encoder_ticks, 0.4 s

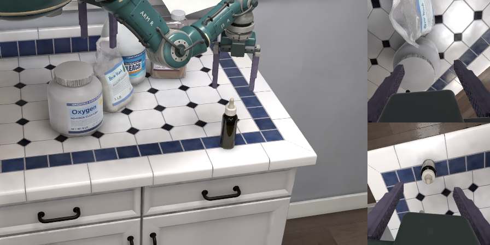R joints 21 25 14 86 18 -112 136, 325 -374 190, 1 0 -100, -47 88 -1, 80. L joints 48 2 -68 105 51 -115 86, 240 -23 246, 0 0 -100, 0 -100 0, 80. Torso joints 841. Camera -881 -900 972, 72 39 -57, 51 -86 5
2287,2333,2210,3025,2258,773,3596,80,2597,2067,1274,3245,2624,737,3025,80,841

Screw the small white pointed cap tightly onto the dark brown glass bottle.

2312,2503,2069,3083,2497,739,3767,80,2597,2067,1274,3246,2624,736,3025,80,841
